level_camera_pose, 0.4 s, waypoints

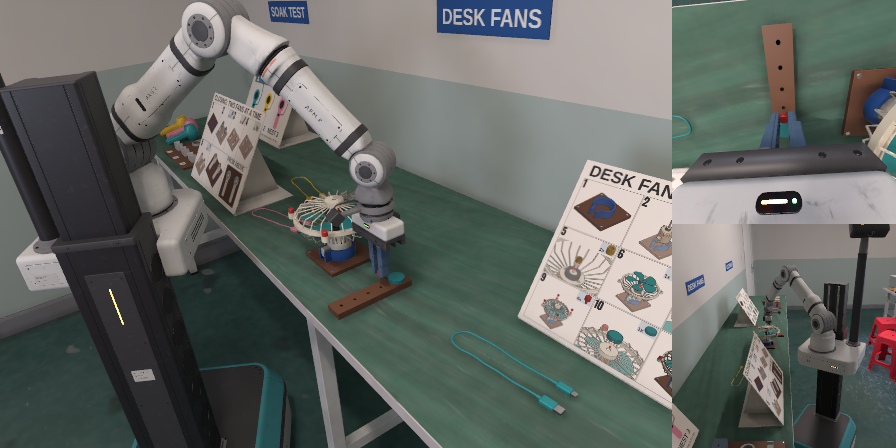R 32 545 831, 0 100 0, -53 0 85, 11. Base. Camera 603, -5 46 88, 99 11 0
R508636458500600500447500585011 B500500500

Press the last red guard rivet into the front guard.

R503607484499600500420500560000
